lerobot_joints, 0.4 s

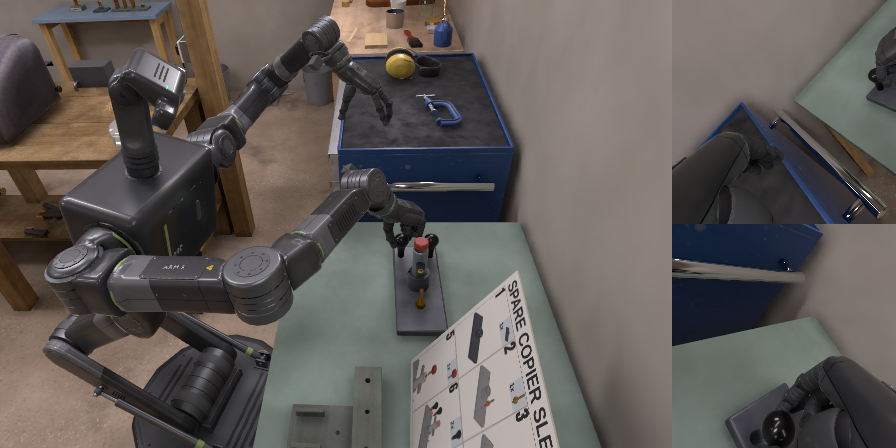R joints 107 -2 -91 74 -105 60 -142, 546 183 891, 0 0 -100, 73 69 0, 15, tips 12 26 125, 18 67 125, 7 45 69, -10 42 62, -22 41 55. L joints 27 93 25 114 94 -93 25, 393 430 1058, 0 0 -100, -100 0 0, 96, tips 15 12 123, 21 -106 124, 4 -106 125, -13 -107 122, -28 -104 102. Torso joints 175. Base. Camera 681 -625 1617, -26 72 -64, 95 30 -6
{"right_j1.pos": 106.6, "right_j2.pos": -2.1, "right_j3.pos": -91.1, "right_j4.pos": 73.7, "right_j5.pos": -105.3, "right_j6.pos": 59.9, "right_j7.pos": -141.7, "right_grip.pos": 16, "right_thumb_x.pos": 12.4, "right_thumb_y.pos": 25.7, "right_thumb_z.pos": 124.8, "right_index_x.pos": 17.6, "right_index_y.pos": 67.1, "right_index_z.pos": 125.2, "right_middle_x.pos": 6.7, "right_middle_y.pos": 45.1, "right_middle_z.pos": 69.1, "right_ring_x.pos": -9.8, "right_ring_y.pos": 41.6, "right_ring_z.pos": 62.2, "right_little_x.pos": -21.7, "right_little_y.pos": 41.0, "right_little_z.pos": 55.4, "left_j1.pos": 26.7, "left_j2.pos": 92.5, "left_j3.pos": 24.6, "left_j4.pos": 113.6, "left_j5.pos": 93.8, "left_j6.pos": -92.9, "left_j7.pos": 24.6, "left_grip.pos": 100, "left_thumb_x.pos": 15.1, "left_thumb_y.pos": 12.0, "left_thumb_z.pos": 123.1, "left_index_x.pos": 21.1, "left_index_y.pos": -105.7, "left_index_z.pos": 124.2, "left_middle_x.pos": 4.0, "left_middle_y.pos": -106.2, "left_middle_z.pos": 125.3, "left_ring_x.pos": -12.6, "left_ring_y.pos": -106.9, "left_ring_z.pos": 121.5, "left_little_x.pos": -28.1, "left_little_y.pos": -104.4, "left_little_z.pos": 102.2, "t1.pos": 174.9, "forward.pos": 0.0, "left.pos": 0.0, "turn_left.pos": 0.0}

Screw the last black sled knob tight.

{"right_j1.pos": 106.7, "right_j2.pos": -2.2, "right_j3.pos": -91.1, "right_j4.pos": 73.6, "right_j5.pos": -105.2, "right_j6.pos": 60.0, "right_j7.pos": -141.7, "right_grip.pos": 24, "right_thumb_x.pos": 13.1, "right_thumb_y.pos": 20.5, "right_thumb_z.pos": 124.3, "right_index_x.pos": 16.4, "right_index_y.pos": 72.5, "right_index_z.pos": 124.8, "right_middle_x.pos": 6.7, "right_middle_y.pos": 45.1, "right_middle_z.pos": 68.3, "right_ring_x.pos": -9.8, "right_ring_y.pos": 41.6, "right_ring_z.pos": 62.3, "right_little_x.pos": -21.2, "right_little_y.pos": 41.0, "right_little_z.pos": 54.9, "left_j1.pos": 26.6, "left_j2.pos": 92.5, "left_j3.pos": 24.6, "left_j4.pos": 113.6, "left_j5.pos": 93.8, "left_j6.pos": -92.9, "left_j7.pos": 24.6, "left_grip.pos": 100, "left_thumb_x.pos": 15.0, "left_thumb_y.pos": 12.0, "left_thumb_z.pos": 123.1, "left_index_x.pos": 21.1, "left_index_y.pos": -105.6, "left_index_z.pos": 124.2, "left_middle_x.pos": 4.0, "left_middle_y.pos": -106.2, "left_middle_z.pos": 125.3, "left_ring_x.pos": -12.6, "left_ring_y.pos": -106.9, "left_ring_z.pos": 121.5, "left_little_x.pos": -28.2, "left_little_y.pos": -104.4, "left_little_z.pos": 102.2, "t1.pos": 175.0, "forward.pos": 0.0, "left.pos": -0.1, "turn_left.pos": 0.0}
